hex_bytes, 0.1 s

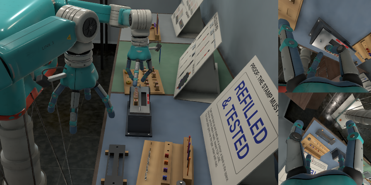R -118 427 659, 0 100 0, 9 0 100, 126, tips 0 -73 123, 72 0 123, 0 72 123, -72 0 123. L 23 545 1074, 2 99 -15, 99 -4 -14, 15, tips 0 14 123, 95 0 110, 0 -14 123, -94 0 110. Base. Camera 678, 2 49 87, 100 -5 0

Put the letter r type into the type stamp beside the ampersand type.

8008008008008008000008008008008008008008008008008008008008857FF7DD80A80CA0EE06800800800800800800800800800800800800800800800
